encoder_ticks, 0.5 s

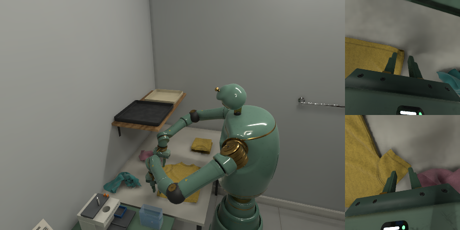R joints 84 13 -98 70 -123 79 -53, 556 -33 41, 8 12 -99, 100 -1 8, 32. L joints 66 36 -73 91 101 -108 -5, 494 199 34, -5 0 -100, 100 0 -5, 30. Torso joints 307. Base. Camera 78 1090 1010, 29 -85 -43, -95 -30 -3
3003,2193,937,2842,651,2945,1448,32,2798,2462,1218,3079,3198,819,1995,30,307,0,0,2048

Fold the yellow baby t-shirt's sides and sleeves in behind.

2993,2109,953,2642,740,2985,1289,32,2795,2461,1218,3077,3193,823,1991,30,307,0,0,2048
